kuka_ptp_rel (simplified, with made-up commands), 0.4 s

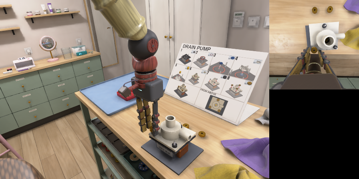R joints 3 8 35 102 0 35 -3, 521 -25 101, 1 0 -100, 0 -100 0, 32. Torso joints 255. Camera 209 -385 466, 54 73 -42, 77 -63 -11

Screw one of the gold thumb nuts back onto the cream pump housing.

PTP_REL {A1 0.10, A2 0.06, A3 0.02, A4 -0.09, A5 0.32, A6 0.07, A7 2.44}
GRIP(17.6)
